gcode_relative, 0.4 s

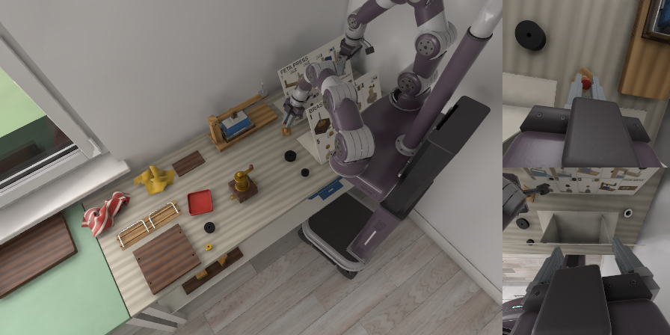R 352 -220 350, 0 0 -100, 0 -100 0, 94. L 479 22 74, 8 42 -90, 98 -20 0, 18. Base. Camera -148 788 1345, 39 -32 -86, -72 -69 -7

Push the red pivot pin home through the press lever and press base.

T2 G91 G1 X0.0 Y0.3 Z15.7 A0.0 B0.0 C0.0 S8.3
